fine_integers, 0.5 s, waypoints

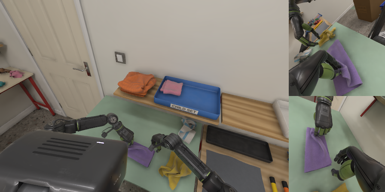R 456 -43 103, -11 1 -99, 71 70 -7, 25, tips 15 27 124, 21 67 125, 4 67 125, -13 67 122, -27 69 110. L 436 150 51, 0 1 -100, 11 99 1, 1, tips 14 -37 126, 21 -54 126, 4 -52 126, -13 -47 121, -27 -49 109. Base. Camera 28 -136 923, 69 28 -67, 37 -93 0
45626,-4279,10307,-11773,-28003,492,2497,1516,2677,12414,2117,6684,12502,390,6663,12542,-1279,6673,12191,-2747,6851,10969,43557,15000,5110,1790,31352,102,54,1434,-3736,12551,2133,-5361,12647,443,-5219,12576,-1282,-4665,12138,-2741,-4888,10925,0,0,0

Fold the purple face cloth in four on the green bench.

45617,-4277,10310,-11774,-28006,493,2499,1503,2635,12413,2113,6678,12504,391,6731,12570,-1276,6680,12189,-2746,6869,10970,42247,14297,6947,1743,30615,-4,0,1767,-6346,11504,1975,-3855,12033,468,-4585,12274,-1282,-4658,12138,-2721,-4902,10921,2,-15,0
